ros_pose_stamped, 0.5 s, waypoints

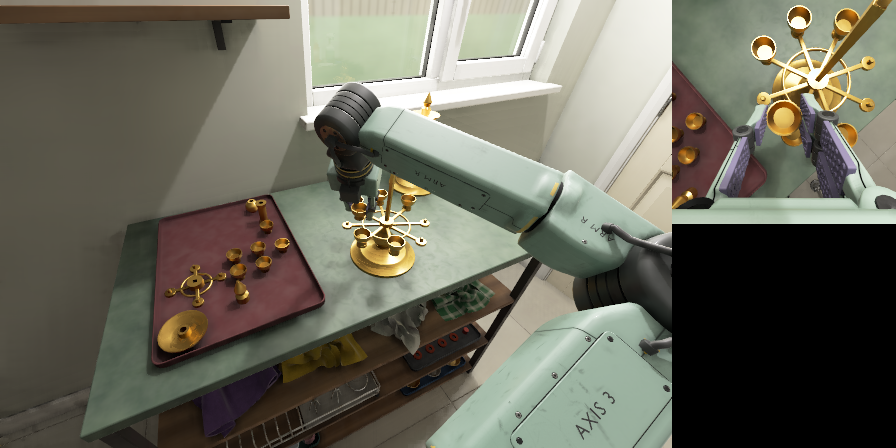R 730 -55 187, 46 -14 -87, -30 -95 0, 35. Base. Camera 242 -1 521, 79 -1 -62, -1 -100 0
pose: {position: {x: 0.7300, y: -0.0552, z: 0.1866}, orientation: {x: 0.957, y: -0.148, z: 0.248, w: 0.037}}
gripper: {position: 0.0350}
base: {forward: 0.0000, left: 0.0000, turn_left: 0.000}

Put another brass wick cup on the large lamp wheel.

pose: {position: {x: 0.7139, y: -0.1750, z: 0.1666}, orientation: {x: 0.957, y: -0.146, z: 0.248, w: 0.039}}
gripper: {position: 0.0265}
base: {forward: 0.0000, left: -0.0003, turn_left: 0.000}
